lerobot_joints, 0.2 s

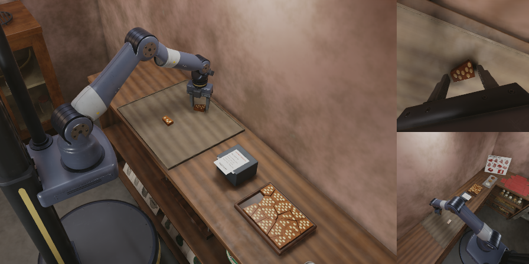R joints -11 64 58 0 59 -30, 634 113 32, 0 -1 -100, 66 -75 0, 62. Torso joints 497. Base. Camera -22 -1029 1130, 36 63 -69, 87 -49 0
{"j1.pos": -11.2, "j2.pos": 64.0, "j3.pos": 57.6, "j4.pos": -0.4, "j5.pos": 58.5, "j6.pos": -30.3, "grip.pos": 56, "t1.pos": 496.5, "forward.pos": 0.0, "left.pos": 0.0, "turn_left.pos": 0.0}

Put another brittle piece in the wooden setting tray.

{"j1.pos": -11.2, "j2.pos": 64.0, "j3.pos": 57.4, "j4.pos": -0.4, "j5.pos": 58.7, "j6.pos": -30.2, "grip.pos": 54, "t1.pos": 496.5, "forward.pos": 0.0, "left.pos": 0.0, "turn_left.pos": 0.0}
